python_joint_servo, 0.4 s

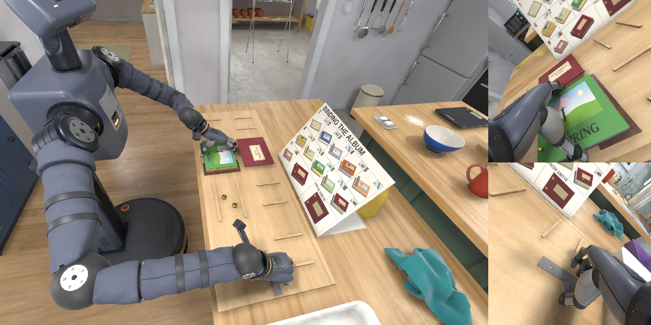R joints 34 73 -38 81 79 -48 -4, 556 -521 16, 0 0 -100, 100 8 0, 20, tips 17 22 106, 17 72 108, 7 43 74, -10 41 66, -21 40 59. L joints 48 18 -68 116 17 -100 74, 473 -8 29, 3 -6 -100, -100 -1 -2, 96, tips 15 24 115, 22 -119 117, 4 -119 118, -12 -118 115, -28 -107 101. Torso joints 628. Base. Camera 369 -740 725, 21 68 -71, 97 -22 7
right.servo_j([0.586, 1.268, -0.666, 1.417, 1.372, -0.831, -0.065])
right.gripper.move(0.020)
right.move_thumb(0.017, 0.022, 0.106)
right.move_index(0.017, 0.072, 0.108)
right.move_middle(0.007, 0.043, 0.074)
right.move_ring(-0.010, 0.041, 0.066)
right.move_little(-0.021, 0.040, 0.059)
left.servo_j([0.839, 0.307, -1.185, 2.018, 0.289, -1.748, 1.292])
left.gripper.move(0.096)
left.move_thumb(0.015, 0.024, 0.115)
left.move_index(0.022, -0.119, 0.117)
left.move_middle(0.004, -0.119, 0.118)
left.move_ring(-0.012, -0.118, 0.115)
left.move_little(-0.028, -0.107, 0.101)
torso.move(0.628)
base.move(0.000, 0.000, 0.000)

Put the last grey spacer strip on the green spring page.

right.servo_j([0.571, 1.249, -0.673, 1.394, 1.360, -0.805, -0.067])
right.gripper.move(0.021)
right.move_middle(0.007, 0.044, 0.073)
left.servo_j([0.863, 0.302, -1.153, 2.039, 0.324, -1.792, 1.280])
left.move_thumb(0.015, 0.033, 0.110)
left.move_index(0.022, -0.126, 0.110)
left.move_middle(0.005, -0.127, 0.112)
left.move_ring(-0.012, -0.127, 0.108)
left.move_little(-0.028, -0.116, 0.092)
